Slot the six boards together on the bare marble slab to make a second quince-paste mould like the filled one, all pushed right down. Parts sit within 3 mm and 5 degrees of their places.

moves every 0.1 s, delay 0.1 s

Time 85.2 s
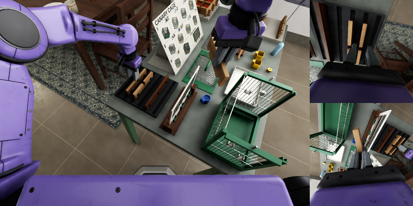C560 R548582323499600501400499496011e609533267 L473640361500600500416500554030e438539299 E500560

R515499495 L499502500
hold
hold
hold
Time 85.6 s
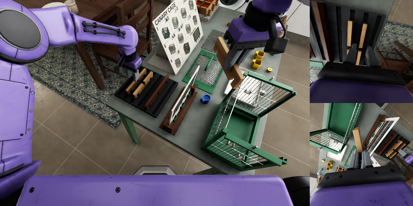C560 R553581321500600500401500488011e614536263 L473641361500600500416500554030e438540300 E500560

hold
L500506500
L500514500500499500500
L500524500
L500529500
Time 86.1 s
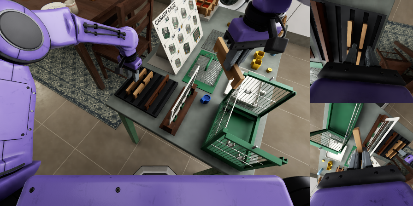C560 R553581321500600500401500488011e613536263 L473643361500600500415500553030e438541300 E500560

L500528499
L500521500501500500500
L500512500
hold
